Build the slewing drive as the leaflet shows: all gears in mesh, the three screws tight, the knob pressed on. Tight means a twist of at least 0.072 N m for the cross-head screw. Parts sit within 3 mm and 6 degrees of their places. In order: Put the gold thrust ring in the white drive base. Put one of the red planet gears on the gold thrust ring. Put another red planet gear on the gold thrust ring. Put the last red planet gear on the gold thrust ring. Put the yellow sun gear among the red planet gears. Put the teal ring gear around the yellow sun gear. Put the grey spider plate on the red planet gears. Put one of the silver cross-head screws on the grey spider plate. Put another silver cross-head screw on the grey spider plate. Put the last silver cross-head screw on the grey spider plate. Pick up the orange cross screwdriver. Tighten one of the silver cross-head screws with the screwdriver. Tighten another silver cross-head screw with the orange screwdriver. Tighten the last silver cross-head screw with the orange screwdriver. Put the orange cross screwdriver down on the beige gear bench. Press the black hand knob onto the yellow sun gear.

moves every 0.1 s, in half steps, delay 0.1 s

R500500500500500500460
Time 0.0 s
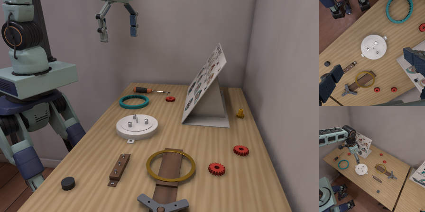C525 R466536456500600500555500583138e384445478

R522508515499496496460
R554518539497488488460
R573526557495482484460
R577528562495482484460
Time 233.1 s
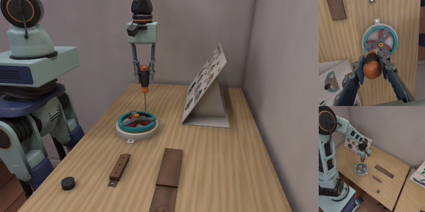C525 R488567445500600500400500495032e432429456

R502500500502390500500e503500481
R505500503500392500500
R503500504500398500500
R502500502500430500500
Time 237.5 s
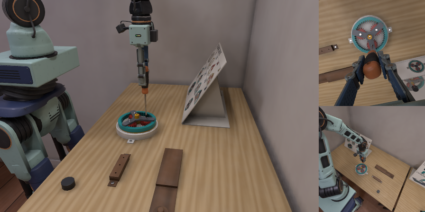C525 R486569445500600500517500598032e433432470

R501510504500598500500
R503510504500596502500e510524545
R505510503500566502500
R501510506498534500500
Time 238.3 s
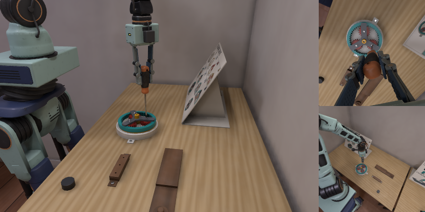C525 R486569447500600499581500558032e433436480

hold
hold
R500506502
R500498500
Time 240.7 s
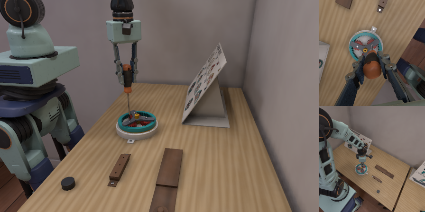C525 R474566440500600501418500442032e421424450

R500500502500434498500
R502500502500468500500
hold
R500500500500498500500
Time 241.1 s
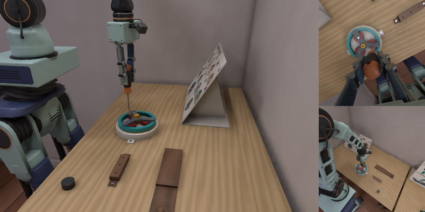C525 R474566441500600500458500409032e421424449

hold
hold
R500504498
R500508498
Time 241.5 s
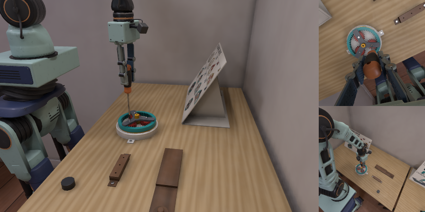C525 R474566441500600500458500409032e421424449

R500510500
R498510500500502500500
R500508500500514500500
R500510498500534500500
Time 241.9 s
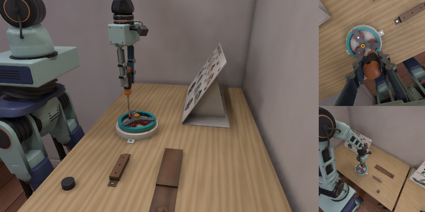C525 R473567441499600501458501409032e423425449

R498512500498566500500
R498510498498594500500
R495510497500604500500
R495510497500608500500e506504523
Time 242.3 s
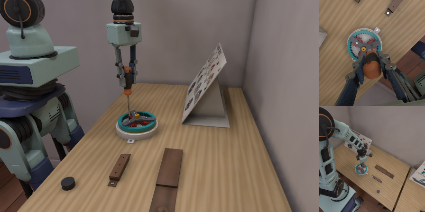C525 R474567440500600501422500437032e423425451

R496510501498610500500
R494510503498608500500
R496510503498606500500
R496510501500608500500
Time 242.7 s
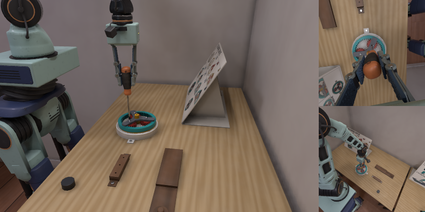C525 R473567439500600501401500513032e423425455

R496510503500608500500
R496510503500608500500e510508533
R496510503500608500500
R501510506498608502500
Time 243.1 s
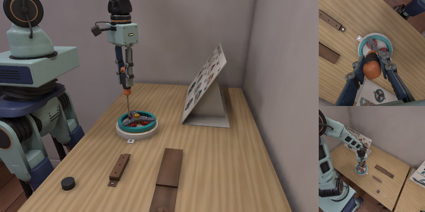C525 R472567439501600501441500581032e423426459

R501510506498608502500
R499510504500608500500
R498510502500608500500e510516543
R501510504500608500500
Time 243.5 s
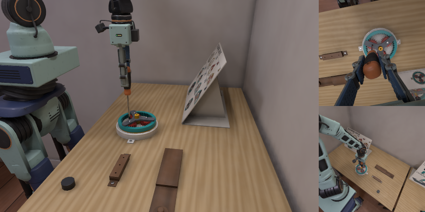C525 R471567440500600500519500598032e424427466

R503510506498608502500
R501510506498608500500e517526558
R502510502500608500500
R502510502500608500500
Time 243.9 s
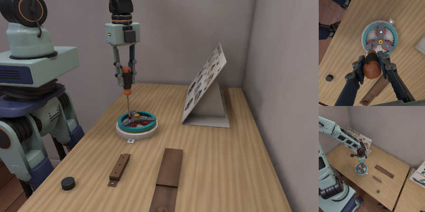C525 R471567441500600500584500554032e425431477

R507510503498608502500
R503510504498608500500e516544564
R504510501498608500500
R504510499498608500500
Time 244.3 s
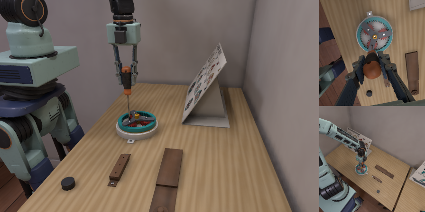C525 R471567442500600500597500476032e428438488

R502510500498608500500
R502510498498606500500e515550550
R502510498498608500500
R500510498498608500500
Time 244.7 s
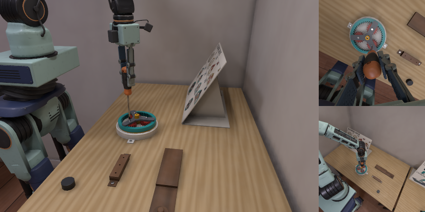C525 R473567442500600501550501413032e431446499

R500510498498608500500
R497510496500602500500e517550536
R497510496500570500500
R498510500498532500500
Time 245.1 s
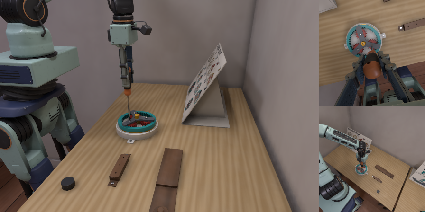C525 R473567441500600501472501404032e434456507

R500510502
hold
hold
hold
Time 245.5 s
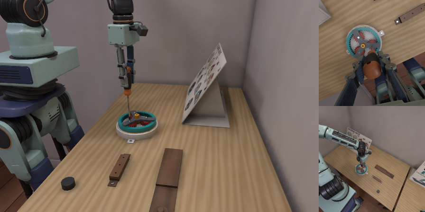C525 R473567441500600501459501409032e434458508

R498506500
R500502500
R500498500
R500496498500494500500
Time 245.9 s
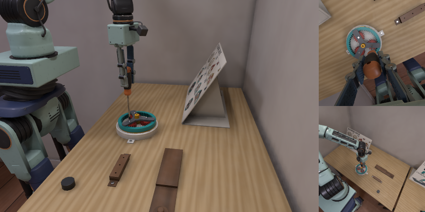C525 R473567441500600501459501409032e434458508

R500496500500456500500
R501498504500414500500
R501498504500394500500
R499498504500392500500e485458464
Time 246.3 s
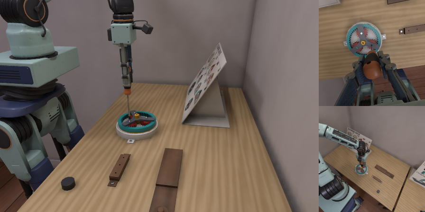C525 R473567441500600501502501400032e432453505

R499500504500390500500
R499500504500390500500
R499500504500392500500
R497500505500392500500
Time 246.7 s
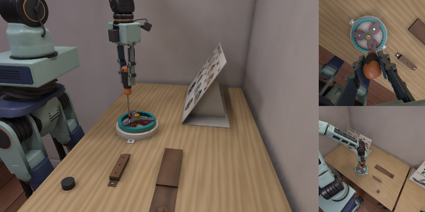C525 R472567442499600500575500434032e429443496

R496498503500390500500e486460448
R496498501500392500500
R496500501500392500500
R496500501500392500500e490472445
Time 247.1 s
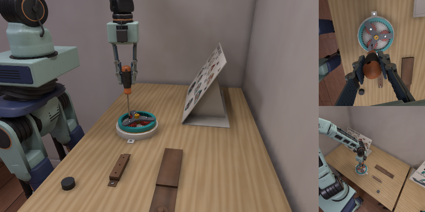C525 R471567442500600499599500511032e426434484

R497500496502392500500
R497500494502392500500
R497498496500392500500e492484457
R498498498500392500500
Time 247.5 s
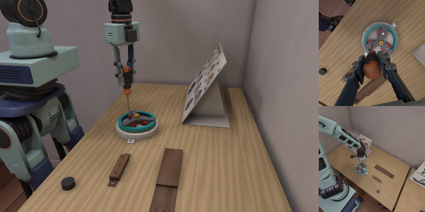C525 R471567440500600500558500581032e424429471

R500500498500394500500
R499500496500392500500
R501498496500392500500e497494472
R501498496500392500500
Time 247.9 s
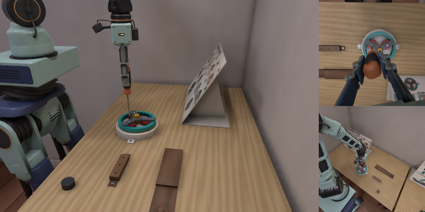C525 R471567439500600500480500598032e423426463

R501500496500392500500
R504500497500392500500
R504500499500392500500
R502500498500392498500
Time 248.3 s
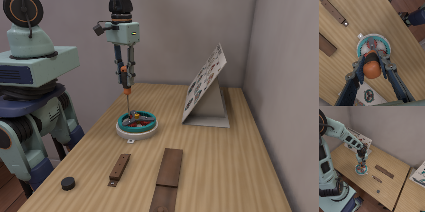C525 R472567439500600500414500551032e423425457

R502500500500392498500e499498486
R504498499500390500500
R504498501500392500500
R502500502500392500500
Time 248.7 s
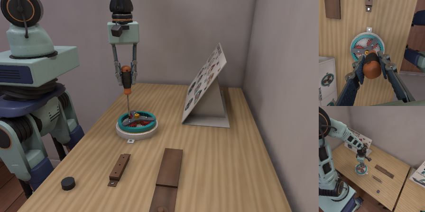C525 R473567440500600500404500472032e423425453

R502500502500390500500
R503500504500398500500
R503500504500432500500
R500500498502468500500
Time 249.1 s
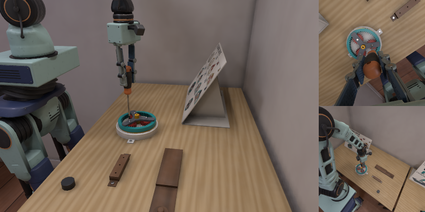C525 R474567441500600500451500413032e423424450

R500500498502490500500
R500500500500498500500
hold
hold
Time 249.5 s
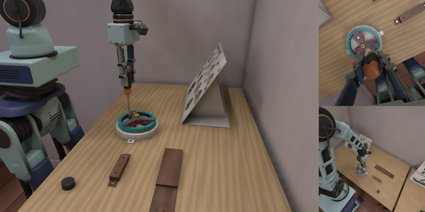C525 R473567441500600501459500409032e423424449

R498502500
R498504500500504500500e504504509
R498504500500530500500
R498504498500560500500
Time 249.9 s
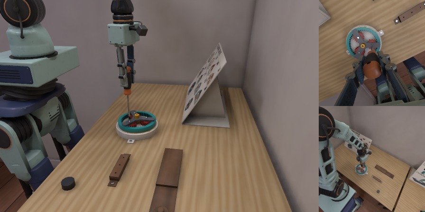C525 R473567441500600501455500411032e423425450

R500502498500578502500
R500502498500588502500
R496502499500590500500
R496500499500592500500
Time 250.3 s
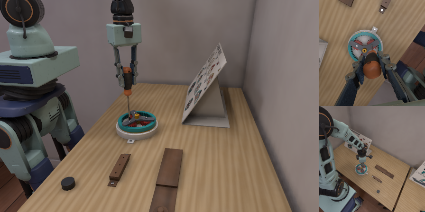C525 R473568440500600501412500453032e424425452

R496500501500592500500
R498502500500592502500e504504522
R498502500500592502500
R498502500500590502500
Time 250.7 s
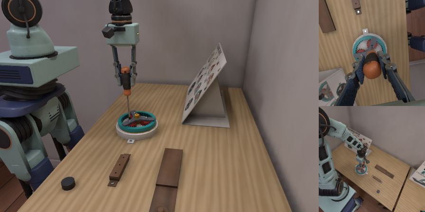C525 R473568439500600501402500521032e423425455

R496504503500584500500
R496506503500574500500
R498506502500558500500e508506521
R500508502500540502500
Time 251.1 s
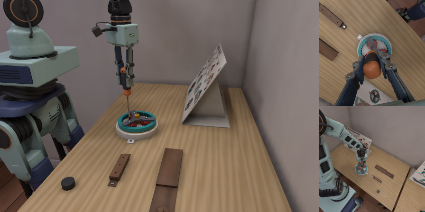C525 R472568439501600500431500572032e423426459

R498508500500522500500
hold
hold
hold
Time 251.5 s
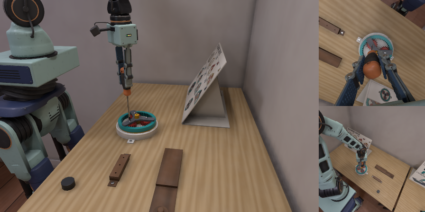C525 R472568439501600501442500582032e424426461

R502508500500514502500
R498508502500534500500
R499508506498564500500
R499508504500590500500
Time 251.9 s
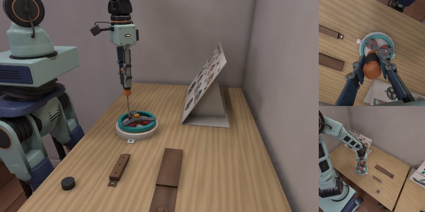C525 R471568439501600500459500591032e424426461

R499508506500602500500e511514537
R501508506500606500500
R501508506500604500500
R500508502502604500500e513522547
